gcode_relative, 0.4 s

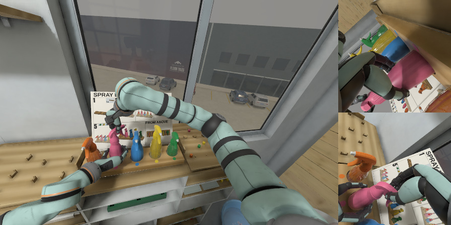R 574 -77 196, 3 -1 -100, 91 40 2, 8, tips 12 30 105, 17 51 105, 4 50 106. L 567 -65 97, 94 -28 -17, 29 96 0, 43, tips 13 -10 105, 18 -67 105, 4 -63 105. Base. Head -31 19. Camera 182 -48 488, 72 -49 -49, -51 -85 11

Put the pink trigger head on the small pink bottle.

T1 G91 G1 X0.0 Y1.5 Z1.3 A0.0 B0.0 C0.0 S3.5
T1 M100 (thumb) -0.5 -15.3 5.4
T1 M100 (index) 0.7 8.8 3.0
T1 M100 (middle) -0.2 7.8 3.2
T2 G91 G1 X0.0 Y0.0 Z0.0 A0.0 B0.0 C0.0 S27.2
T2 M100 (thumb) -0.2 -8.1 -2.9
T2 M100 (index) 0.3 4.8 -2.2
T2 M100 (middle) -0.5 3.3 -2.0
